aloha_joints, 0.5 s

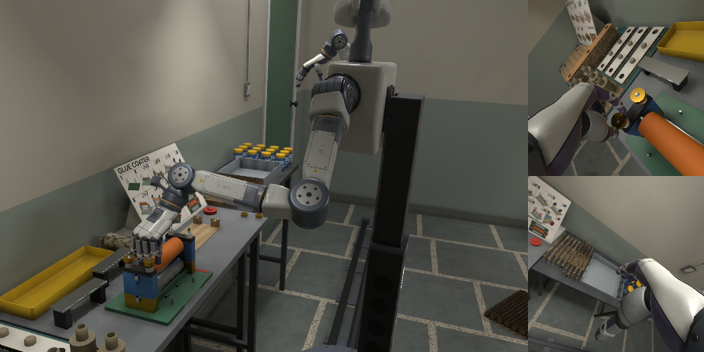R joints 2 70 52 131 87 -112 26, 340 -423 515, 0 0 -100, 100 0 0, 96, tips 15 -12 123, 21 106 124, 4 106 125, -13 107 122, -28 104 102. L joints -13 48 19 98 16 -82 67, 399 627 161, 0 0 -100, -30 -95 0, 4, tips -1 -34 124, 29 -61 125, 6 -45 69, -10 -42 62, -22 -41 56. Torso joints 901. Base. Camera -241 1412 701, 37 -88 -30, -91 -40 4
[-0.228, 0.834, 0.335, 1.719, 0.271, -1.424, 1.165, 0.04, -0.001, -0.034, 0.124, 0.029, -0.061, 0.125, 0.006, -0.045, 0.069, -0.010, -0.042, 0.062, -0.022, -0.041, 0.056, 0.034, 1.220, 0.902, 2.279, 1.514, -1.951, 0.453, 1.00, 0.015, -0.012, 0.123, 0.021, 0.106, 0.124, 0.004, 0.106, 0.125, -0.013, 0.107, 0.122, -0.028, 0.104, 0.102, 0.901, 0.000, 0.000, 0.000]

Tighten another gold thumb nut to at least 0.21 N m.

[-0.228, 0.833, 0.335, 1.718, 0.272, -1.422, 1.164, 0.19, 0.013, -0.025, 0.124, 0.016, -0.071, 0.125, 0.006, -0.045, 0.069, -0.010, -0.042, 0.062, -0.022, -0.041, 0.056, 0.034, 1.220, 0.902, 2.280, 1.514, -1.951, 0.453, 1.00, 0.015, -0.012, 0.123, 0.021, 0.106, 0.124, 0.004, 0.106, 0.125, -0.013, 0.107, 0.122, -0.028, 0.104, 0.102, 0.901, 0.000, 0.000, 0.000]
